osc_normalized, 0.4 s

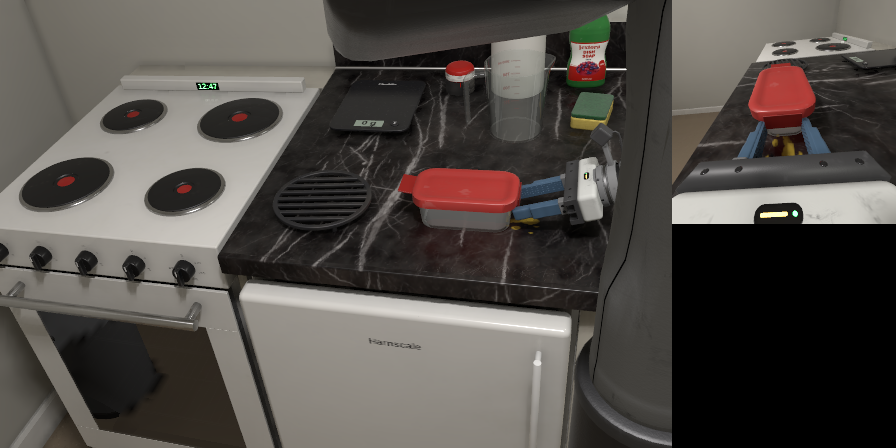R 721 248 40, 0 95 -32, 100 0 0, 49. Camera -244 184 742, 74 30 -60, 28 -95 -13

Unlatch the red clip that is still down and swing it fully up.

[0.001, -0.029, 0.012, -0.353, -0.013, 0.000, 0.32]
